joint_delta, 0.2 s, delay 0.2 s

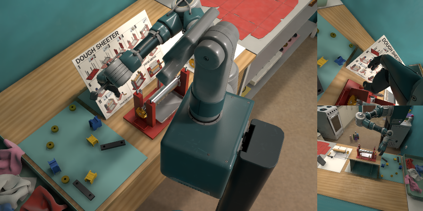R joints 83 58 -103 126 41 -92 91, 458 -223 219, -12 -21 -97, 93 -36 -4, 45, tips 15 19 124, 23 78 125, 6 78 125, -10 40 65, -21 39 59. Torso joints 842. Base. Camera -39 460 1220, 25 -55 -80, -91 -41 0

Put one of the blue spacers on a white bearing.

R466317488321489467522502t500498500i501499500m500500501r500500500l500500501 T498 B500500500
